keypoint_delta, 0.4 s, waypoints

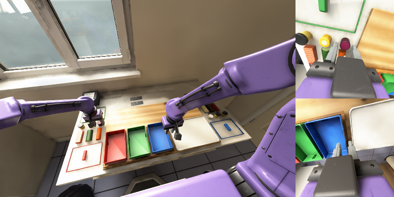R 119 526 247, 0 100 0, 98 0 21, 24. L -330 604 334, 0 100 0, 98 0 21, 44. Base. Camera 635, 0 73 68, 100 0 0

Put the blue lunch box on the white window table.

R501540500500499500500499500 L500462500496500499504500501 B500500500
